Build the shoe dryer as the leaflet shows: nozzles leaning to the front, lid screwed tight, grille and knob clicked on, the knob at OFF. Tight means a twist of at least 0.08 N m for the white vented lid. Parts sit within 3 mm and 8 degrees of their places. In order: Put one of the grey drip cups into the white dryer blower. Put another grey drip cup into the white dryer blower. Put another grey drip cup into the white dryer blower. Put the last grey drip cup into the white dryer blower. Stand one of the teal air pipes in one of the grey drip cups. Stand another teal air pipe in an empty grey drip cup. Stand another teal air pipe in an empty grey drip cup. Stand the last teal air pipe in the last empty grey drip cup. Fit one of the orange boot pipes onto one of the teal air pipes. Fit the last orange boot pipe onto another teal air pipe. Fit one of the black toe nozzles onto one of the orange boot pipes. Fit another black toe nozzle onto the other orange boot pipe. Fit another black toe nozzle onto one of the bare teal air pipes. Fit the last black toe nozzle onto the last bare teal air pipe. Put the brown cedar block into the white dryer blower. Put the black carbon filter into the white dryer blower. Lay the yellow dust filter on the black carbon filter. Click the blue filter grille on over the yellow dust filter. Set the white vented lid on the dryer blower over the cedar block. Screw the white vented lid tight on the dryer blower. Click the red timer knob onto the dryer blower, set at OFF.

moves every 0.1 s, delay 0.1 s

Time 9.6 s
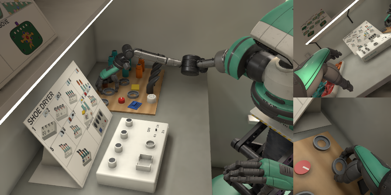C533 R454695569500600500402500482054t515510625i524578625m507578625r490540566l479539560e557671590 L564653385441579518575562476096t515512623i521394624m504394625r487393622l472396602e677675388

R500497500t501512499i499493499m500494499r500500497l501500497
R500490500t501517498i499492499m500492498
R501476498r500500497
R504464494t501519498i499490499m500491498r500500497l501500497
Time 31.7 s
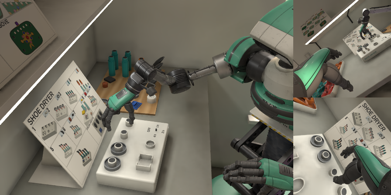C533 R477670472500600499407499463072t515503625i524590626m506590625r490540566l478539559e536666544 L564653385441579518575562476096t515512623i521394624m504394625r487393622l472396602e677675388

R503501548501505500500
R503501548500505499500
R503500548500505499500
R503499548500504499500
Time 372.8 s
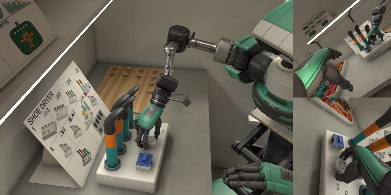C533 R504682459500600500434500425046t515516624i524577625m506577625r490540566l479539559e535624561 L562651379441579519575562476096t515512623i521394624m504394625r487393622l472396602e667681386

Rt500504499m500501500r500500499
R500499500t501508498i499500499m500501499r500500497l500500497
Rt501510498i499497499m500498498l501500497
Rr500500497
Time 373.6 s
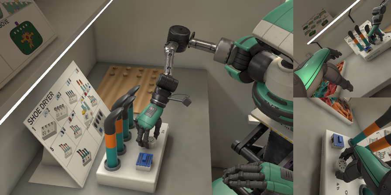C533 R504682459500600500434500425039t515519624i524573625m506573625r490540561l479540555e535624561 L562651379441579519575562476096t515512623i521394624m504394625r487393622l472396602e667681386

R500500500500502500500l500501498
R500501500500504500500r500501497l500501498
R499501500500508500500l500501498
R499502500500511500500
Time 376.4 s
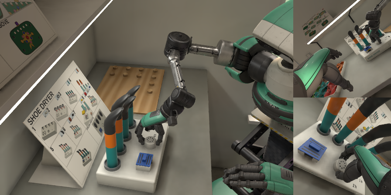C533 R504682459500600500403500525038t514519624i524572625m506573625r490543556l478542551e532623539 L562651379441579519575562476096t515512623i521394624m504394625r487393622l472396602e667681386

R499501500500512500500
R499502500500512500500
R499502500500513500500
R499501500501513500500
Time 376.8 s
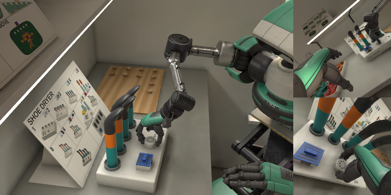C533 R504683459500600499409500541038t515519624i524572625m506573625r490543556l478542551e532624535 L562651379441579519575562476096t515512623i521394624m504394625r487393622l472396602e667681386

R499501500501512500500
R499502500500512500500
R499502500500513500500
R499502500500513499500
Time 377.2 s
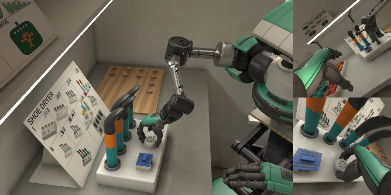C533 R504683459500600500418500557038t515519624i524572625m506573625r490543556l478542551e532625530 L562651379441579519575562476096t515512623i521394624m504394625r487393622l472396602e667681386

R499501500500512500500t504512498i499496499
R499501500500512500500
R499502501500512500500
R499502501500512500500
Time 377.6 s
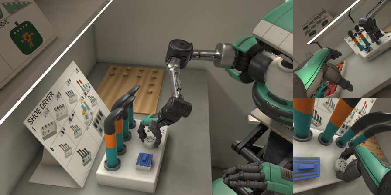C533 R504683459500600500429500570038t514520624i523573625m506573625r490543556l478542551e532626526 L562651379441579519575562476096t515512623i521394624m504394625r487393622l472396602e667681386

R499502500500510500500
R499501500500507500500
R500500500500498500500
Rt506511498
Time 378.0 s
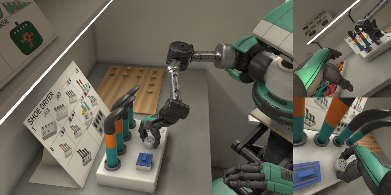C533 R504683459500600500437500578038t514520624i523573625m506573625r490543556l478542551e533627523 L562651379441579519575562476096t515512623i521394624m504394625r487393622l472396602e667681386

hold
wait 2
R499500500500501500500t504512498i499494499m500495498
R499500500500502500500t504513498e501494498
R499500500500503500500m500494498e502492498
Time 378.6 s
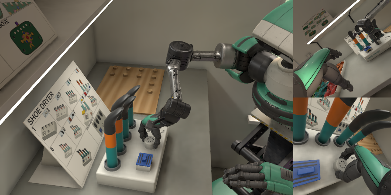C533 R504683459500600500434500575038t516520624i523573625m506573625r490543556l478542551e532627524 L562651379441579519575562476096t515512623i521394624m504394625r487393622l472396602e667681386

R499500501500503500500t504514498e502493498
R499500500500503500500m500495499e502494497
R499500500500503500500e502494496
Re501496497
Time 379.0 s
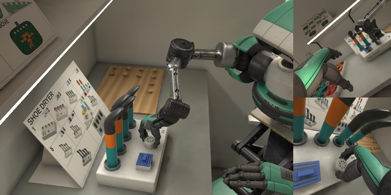C533 R504683459500600500437500577038t515520624i523573625m506573624r490543556l478542551e533624523 L562651379441579519575562476096t515512623i521394624m504394625r487393622l472396602e667681386

R499500500500502500500
hold
hold
R499500500500501500500e501497498
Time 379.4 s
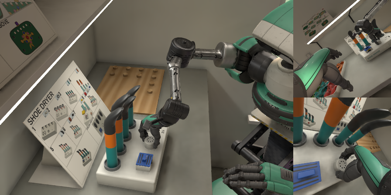C533 R504683459500600500438500579038t515520624i523573625m506573625r490543556l478542551e533623522 L562651379441579519575562476096t515512623i521394624m504394625r487393622l472396602e667681386

R499500500500502500500e501496498
Re501497498
hold
R499500501500501500500
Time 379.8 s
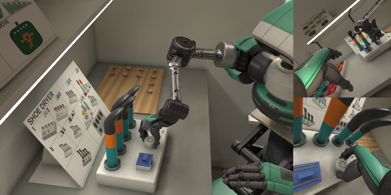C533 R504683459500600500439500579038t514520624i523573625m506573625r490543556l478542551e534622522 L562651379441579519575562476096t515512623i521394624m504394625r487393622l472396602e667682386

R499500501500502500500
Re501497498
hold
R500500500500502500500
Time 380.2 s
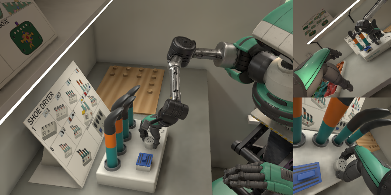C533 R504683459500600500440500580038t514520624i523573625m506573625r490543556l478542551e534621521 L562651379441579519575562476096t515512623i521394624m504394625r487393622l472396602e667682386

Rt506514497
Re502497498
R499500501500501500500
hold
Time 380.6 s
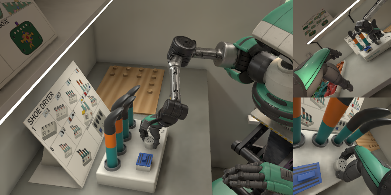C533 R504683459500600500441500581038t515520624i523573625m506573625r490543556l478542551e534621521 L562651379441579519575562476096t515512623i521394624m504394625r487393622l472396602e667681386

R499500501500502500500
R499500500e501496497
R499500500500503500500e502493496
Re502495497
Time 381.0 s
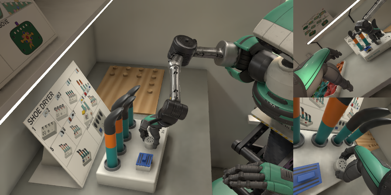C533 R504683459500600500442500582038t515520624i523573625m506573625r490543556l478542551e535619520 L562651379441579519575562476096t515512623i521394624m504394625r487393622l472396602e667681386

R499500500500502500500
hold
R499501501500502501500
hold
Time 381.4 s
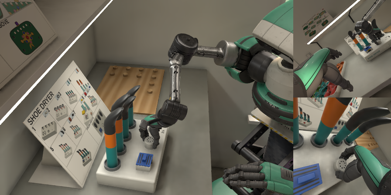C533 R504683459500600500444500583038t515520624i523573625m506573625r490543556l478542551e535618520 L562651379441579519575562476096t515512623i521394624m504394625r487393622l472396602e667681386

Re502495498
R499500500500502500500
R499500500500503500500
R499501500500503500500
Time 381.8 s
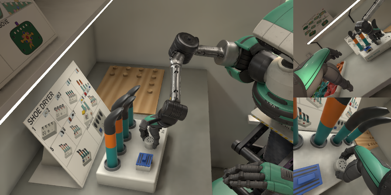C533 R504683459499600500446500584038t515520624i523573625m506573625r490543556l478542551e536617519 L562651379441579519575562476096t515512623i521394624m504394625r487393622l472396602e667681386

R499501501500503500500
R499500501500504500500
hold
R499501500500503500500
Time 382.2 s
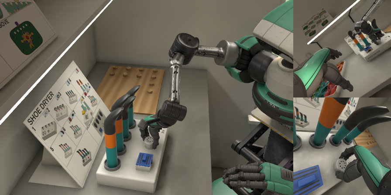C533 R504683459499600500449500586038t515520624i523573625m506573625r490543556l478542551e536617518 L562651379441579519575562476096t515512623i521394624m504394625r487393622l472396602e667681386

hold
R500500500
R500500500500501500500
R499500500500502500500
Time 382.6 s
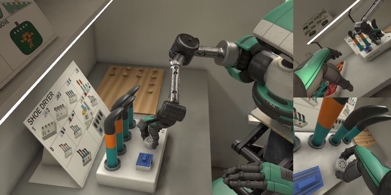C533 R504683459499600500451500587038t515520624i523573625m506573625r490543556l478542551e536618518 L562651379441579519575562476096t515512623i521394624m504394625r487393622l472396602e667681386

Re502496497
hold
R499500500500501500500
hold
